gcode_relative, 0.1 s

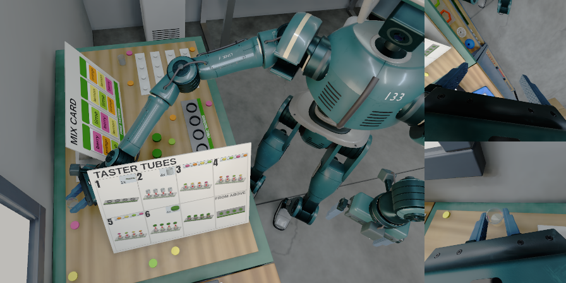R 683 -553 82, 68 -41 -61, -51 -86 0, 32. L 396 129 265, 0 0 -100, 0 100 0, 110. Base. Camera 748 -131 945, -47 -19 -86, -50 86 9

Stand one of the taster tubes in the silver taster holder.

T1 G91 G1 X-7.8 Y5.9 Z8.5 A-0.5 B-0.6 C0.8 S23.7
